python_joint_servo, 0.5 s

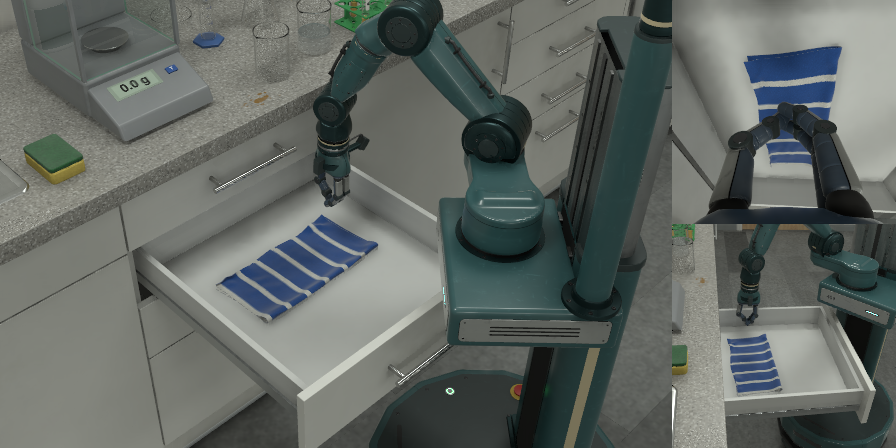R joints 89 -68 36 117 -2 24 -156, 346 -260 727, 4 -3 -100, -72 70 -5, 0, tips 0 -1 121, 10 0 122, -10 1 122. Torso joints 551. Camera 307 1174 1853, 2 -77 -64, -100 -2 0
arm.servo_j([1.562, -1.179, 0.622, 2.047, -0.043, 0.424, -2.716])
arm.gripper.move(0.000)
arm.move_thumb(0.000, -0.001, 0.121)
arm.move_index(0.010, 0.000, 0.122)
arm.move_middle(-0.010, 0.001, 0.122)
torso.move(0.551)

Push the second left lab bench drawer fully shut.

arm.servo_j([1.536, -1.327, 0.531, 2.203, -0.233, 0.334, -2.356])
arm.move_thumb(0.000, 0.008, 0.115)
arm.move_index(0.010, -0.008, 0.118)
arm.move_middle(-0.010, -0.007, 0.118)
